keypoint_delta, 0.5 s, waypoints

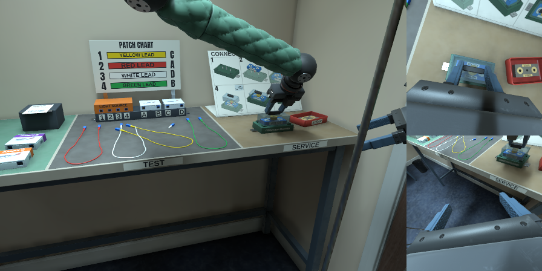R 408 244 630, -74 51 43, 46 -8 88, 110. L 265 265 948, -16 79 59, 96 0 27, 47. Base. Camera 341, 0 36 93, 100 -1 0

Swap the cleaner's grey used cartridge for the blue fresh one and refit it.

R500500499500500501500500501 L500493500520500505479500494 B500500500
